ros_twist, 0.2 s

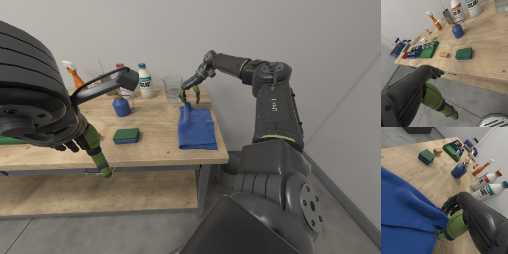R 503 -512 73, 1 0 -100, 69 72 1, 50, tips 15 2 125, 21 68 126, 4 68 125, -12 69 121, -29 66 110. L 357 -55 165, 0 0 -100, -100 0 0, 96, tips 15 12 123, 21 -106 124, 4 -106 125, -13 -107 122, -28 -104 102. Head -47 39. Camera 80 -66 394, 53 -57 -63, -73 -68 0

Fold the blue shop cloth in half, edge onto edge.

right_twist: {linear: {x: 0.012, y: -0.038, z: 0.001}, angular: {x: 0.00, y: 0.00, z: 0.00}}
right_gripper: {position: 0.043}
right_thumb: {thumb_x: 0.001, thumb_y: 0.048, thumb_z: 0.001}
right_index: {index_x: 0.000, index_y: 0.000, index_z: 0.000}
right_middle: {middle_x: 0.000, middle_y: 0.000, middle_z: 0.000}
right_ring: {ring_x: 0.000, ring_y: 0.000, ring_z: 0.000}
right_little: {little_x: 0.000, little_y: 0.000, little_z: 0.000}
left_twist: {linear: {x: 0.000, y: 0.000, z: 0.000}, angular: {x: 0.00, y: 0.00, z: 0.00}}
left_gripper: {position: 0.096}
left_thumb: {thumb_x: 0.000, thumb_y: 0.000, thumb_z: 0.000}
left_index: {index_x: 0.000, index_y: 0.000, index_z: 0.000}
left_middle: {middle_x: 0.000, middle_y: 0.000, middle_z: 0.000}
left_ring: {ring_x: 0.000, ring_y: 0.000, ring_z: 0.000}
left_little: {little_x: 0.000, little_y: 0.000, little_z: 0.000}
head: {pan: 0.00, tilt: 0.00}
